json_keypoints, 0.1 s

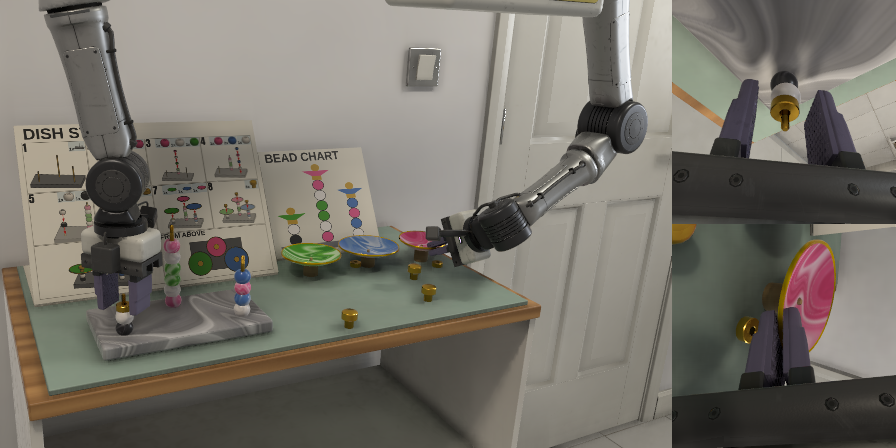R 150 -59 871, 85 16 -50, 49 9 86, 5. L 32 570 901, 0 0 -100, -70 -71 0, 40. Base. Camera -898 745 1304, 84 -46 -29, -46 -88 5
{"right": {"points": [47.7, -77.3, 931.2, 143.7, -59.6, 860.4, 155.8, -57.5, 881.5]}, "left": {"points": [31.8, 570.9, 1021.0, 10.8, 549.1, 901.1, 52.6, 591.7, 900.9]}, "base": [0.0, 0.0, 0.000]}

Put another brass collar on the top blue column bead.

{"right": {"points": [48.2, -77.7, 932.6, 145.4, -59.9, 863.9, 155.3, -58.2, 881.2]}, "left": {"points": [31.6, 570.8, 1022.6, 10.6, 549.0, 902.7, 52.4, 591.5, 902.5]}, "base": [0.0, -0.2, 0.000]}
